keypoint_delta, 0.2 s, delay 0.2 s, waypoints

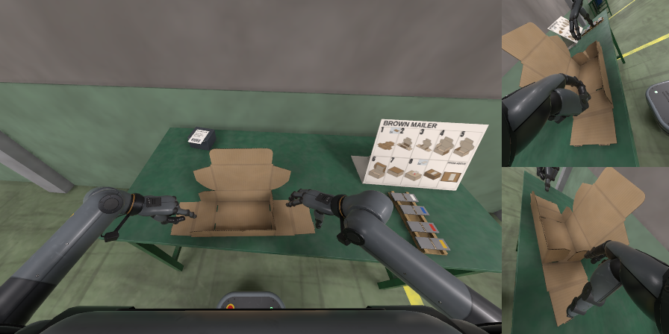R 185 546 262, -7 99 8, -71 -11 70, 96, tips 17 -12 122, 29 106 123, 6 106 125, -18 103 122. L -266 570 250, 9 100 3, -93 9 -35, 0, tips 35 -77 94, 30 -110 120, 6 -40 65, -13 -37 59. Base. Head 0 49. Camera 667, 0 75 66, 100 0 0

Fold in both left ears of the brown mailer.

R483500499476496520532504484t500523502i498482502m500480500r502482500 L500500500t500500501i500501500m500500502r500500501 B500500499 E499500
